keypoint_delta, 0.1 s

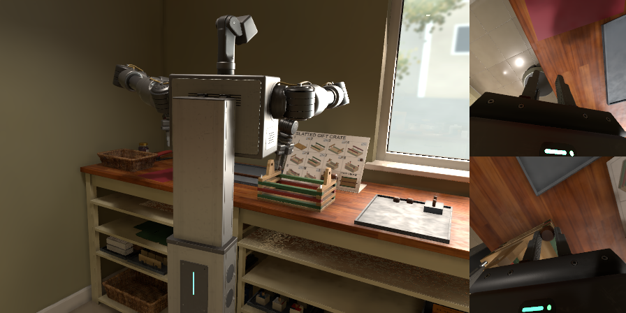R 228 387 1765, -14 98 15, 73 0 68, 27. L -310 304 1852, 0 100 0, 93 0 38, 33. Base. Camera 515, 1 19 98, 100 -3 0

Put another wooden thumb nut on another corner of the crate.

R500502500521501518482501481 L500500500
